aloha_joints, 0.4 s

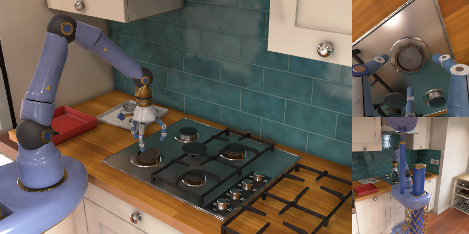R joints -15 25 -32 115 19 45 -59, 459 -86 76, 0 0 -100, 87 50 0, 103, tips 0 -60 147, 52 30 147, -52 30 147. Torso joints 595. Base. Camera -596 -1206 882, 67 61 -42, 66 -75 -3
[-0.254, 0.438, -0.562, 2.007, 0.330, 0.782, -1.025, 0.73, 0.000, -0.060, 0.147, 0.052, 0.030, 0.147, -0.052, 0.030, 0.147, 0.595, 0.000, 0.000, 0.000]

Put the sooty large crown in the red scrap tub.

[-0.219, 0.493, -0.523, 2.026, 0.374, 0.713, -1.063, 0.73, 0.000, -0.059, 0.147, 0.052, 0.030, 0.147, -0.052, 0.029, 0.147, 0.595, 0.000, 0.000, 0.000]
